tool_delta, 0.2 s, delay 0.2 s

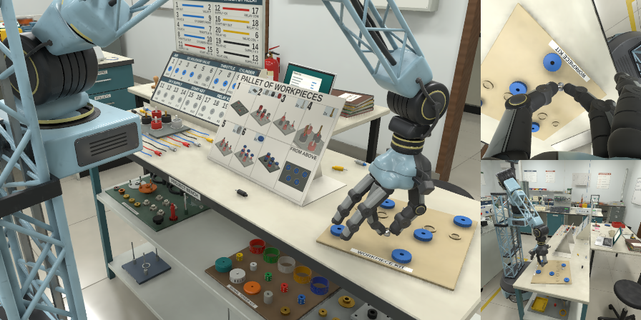R 312 498 770, -6 100 0, -99 -6 -10, 9, tips 0 -17 176, 30 104 172, 0 15 178, -30 103 173. Base. Camera 566, 0 41 91, 100 1 0

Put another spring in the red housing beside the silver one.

R473527440500500500491t500506498i500496502m500490497r500499500 B500500500
